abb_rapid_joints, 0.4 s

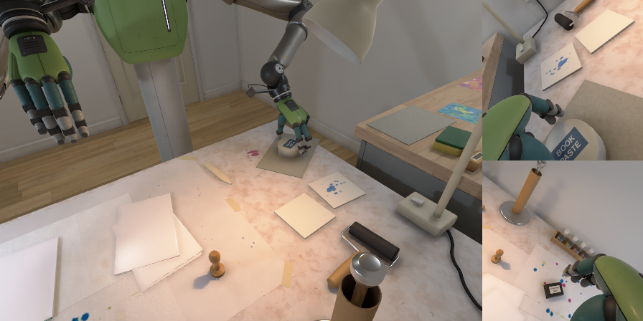R joints 58 33 -38 105 44 -97 33, 594 -171 332, 0 0 -100, 99 17 0, 96, tips 15 -12 123, 21 106 124, 4 106 125, -13 107 122, -28 104 102. L joints 15 68 -52 119 13 -60 81, 430 338 40, 2 -1 -100, -96 -28 -2, 95, tips 14 8 124, 23 -103 125, 6 -101 125, -10 -42 58, -22 -40 52. Camera 1101 -39 539, -77 24 -59, 34 94 -7
T_ROB_R: MoveAbsJ [58.4,33.0,-37.7,104.8,44.2,-96.8,33.1], vmax, fine, tool0;
T_ROB_R: g_MoveTo 96.0;
T_ROB_R: Set_thumb [14.9,-11.9,123.1];
T_ROB_R: Set_index [21.1,105.6,124.2];
T_ROB_R: Set_middle [3.9,106.2,125.3];
T_ROB_R: Set_ring [-12.6,106.7,121.6];
T_ROB_R: Set_little [-28.2,104.3,102.2];
T_ROB_L: MoveAbsJ [15.3,68.1,-51.8,118.9,13.4,-59.8,81.0], vmax, fine, tool0;
T_ROB_L: g_MoveTo 94.8;
T_ROB_L: Set_thumb [14.4,8.1,124.0];
T_ROB_L: Set_index [23.2,-102.6,125.2];
T_ROB_L: Set_middle [5.6,-100.7,125.0];
T_ROB_L: Set_ring [-10.3,-42.4,58.1];
T_ROB_L: Set_little [-22.3,-40.5,51.8];

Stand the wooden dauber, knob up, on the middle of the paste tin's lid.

T_ROB_L: MoveAbsJ [21.4,68.4,-49.1,124.0,21.8,-67.1,75.4], vmax, fine, tool0;
T_ROB_L: g_MoveTo 89.7;
T_ROB_L: Set_thumb [14.9,2.0,124.5];
T_ROB_L: Set_index [24.2,-98.5,125.7];
T_ROB_L: Set_middle [6.4,-100.0,125.3];
T_ROB_L: Set_ring [-10.2,-40.2,66.1];
T_ROB_L: Set_little [-20.7,-39.4,59.9];
